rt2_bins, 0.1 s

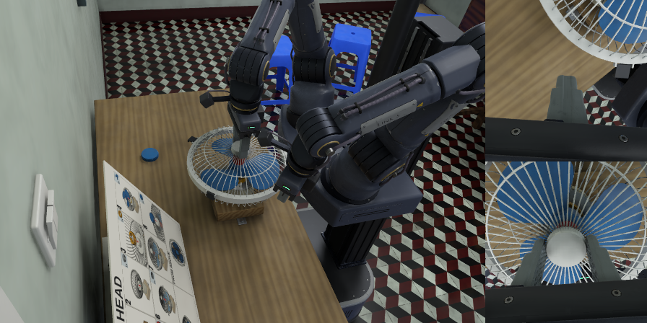R 376 95 1006, 0 0 -100, 1 -100 0, 43. L 320 260 997, 8 -19 -98, -70 -71 9, 0. Base. Camera 623 794 1678, -25 -67 -70, -96 27 9

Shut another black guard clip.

0 128 128 128 128 128 128 203 117 118 127 130 124 128 255 128 128 128
